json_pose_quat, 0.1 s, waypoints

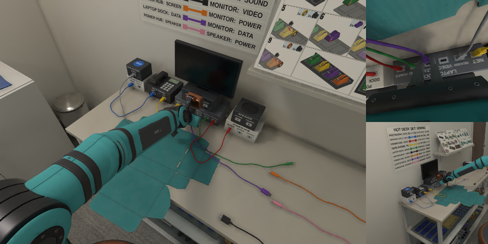R 791 176 859, 76 11 -64, -14 99 0, 15. Camera 226 -213 1555, 53 43 -73, 66 -76 3
{"arm": {"position": [0.791, 0.176, 0.859], "rotation": [0.422, -0.066, 0.904, 0.029], "gripper": 0.015}}

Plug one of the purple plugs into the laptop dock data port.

{"arm": {"position": [0.796, 0.177, 0.859], "gripper": 0.000}}
